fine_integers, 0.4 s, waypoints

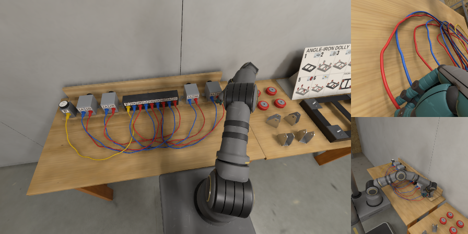R 524 -185 906, 29 -6 -95, -38 91 -18, 1, tips 13 30 105, 22 46 107, 6 43 105. Base. Head -9 55. Camera 11 147 1553, 57 -9 -82, -15 -99 0
52424,-18490,90632,-5934,27976,-1812,141,1320,3042,10480,2184,4553,10655,566,4332,10497,0,0,0,-1507,9583

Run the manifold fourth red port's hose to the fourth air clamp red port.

53662,-18458,90666,-5924,27970,-1813,0,1304,3919,10215,1951,3925,10369,520,3996,10311,10,15,1,-1497,9581
